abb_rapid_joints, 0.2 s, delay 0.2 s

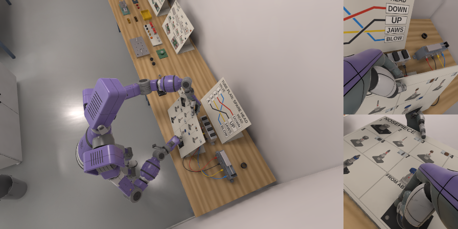R joints 29 33 -44 108 -16 -24 50, 501 -35 58, 57 31 -76, 67 36 65, 0, tips 21 44 80, 17 47 124, 6 44 75, -10 40 66. L joints 91 21 -51 51 90 -80 40, 612 51 255, -43 -70 -57, -86 14 49, 0, tips 18 -51 122, 22 -64 124, 5 -63 122, -11 -61 120. Torso joints 499. Base. Camera 293 -533 1514, 13 44 -89, 97 -24 2
T_ROB_R: MoveAbsJ [29.2,32.8,-44.4,107.8,-16.4,-24.0,50.3], vmax, fine, tool0;
T_ROB_R: g_MoveTo 0.0;
T_ROB_R: Set_thumb [20.9,43.8,80.3];
T_ROB_R: Set_index [17.4,47.2,124.2];
T_ROB_R: Set_middle [5.9,43.8,74.8];
T_ROB_R: Set_ring [-10.1,40.4,66.2];
T_ROB_L: MoveAbsJ [90.8,21.1,-50.7,50.6,90.0,-79.9,40.5], vmax, fine, tool0;
T_ROB_L: g_MoveTo 0.0;
T_ROB_L: Set_thumb [17.6,-51.3,122.0];
T_ROB_L: Set_index [22.3,-63.6,124.4];
T_ROB_L: Set_middle [4.7,-62.7,121.9];
T_ROB_L: Set_ring [-11.2,-61.0,120.3];
Set_torso [499.5];
Set_base [0.0,0.0,0.0];

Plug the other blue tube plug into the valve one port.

T_ROB_R: MoveAbsJ [29.1,32.5,-44.3,107.4,-16.7,-23.9,50.3], vmax, fine, tool0;
T_ROB_R: Set_thumb [20.9,43.7,80.0];
T_ROB_R: Set_index [17.2,48.2,124.5];
T_ROB_R: Set_middle [5.9,43.8,74.7];
T_ROB_R: Set_ring [-10.2,40.1,66.9];
T_ROB_L: MoveAbsJ [90.8,21.1,-50.5,50.5,90.0,-79.9,40.4], vmax, fine, tool0;
T_ROB_L: Set_thumb [19.7,-81.4,102.7];
T_ROB_L: Set_index [20.2,-40.7,114.4];
T_ROB_L: Set_middle [4.8,-57.4,119.9];
T_ROB_L: Set_ring [-11.2,-56.0,118.3];
Set_base [-0.1,-0.1,0.0];
